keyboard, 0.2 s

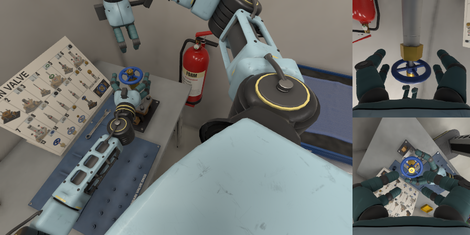R -146 312 451, 1 100 0, 38 0 -93, 40, tips 19 -28 112, 19 28 112, -19 28 112, -19 -28 113. L -163 438 436, -3 8 100, -100 1 -3, 102, tips 19 59 131, 19 -59 131, -19 -58 132, -19 59 132. Base. Head -52 58. Camera 669, 0 85 53, 100 0 0

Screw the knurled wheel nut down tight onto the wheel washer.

L> s1
